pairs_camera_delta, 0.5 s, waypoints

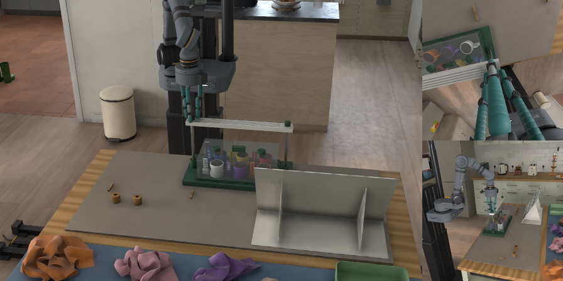R -72 -91 2009, 3 88 48, -94 18 -28, 33. Base. Camera 1141, -2 -88 -48

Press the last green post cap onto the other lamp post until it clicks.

position x=+0 y=+0 z=+0 rotation rx=+0.0 ry=-0.1 rz=+0.2 grip=-1 | base forward=+0 left=+1 turn_left=+0.0
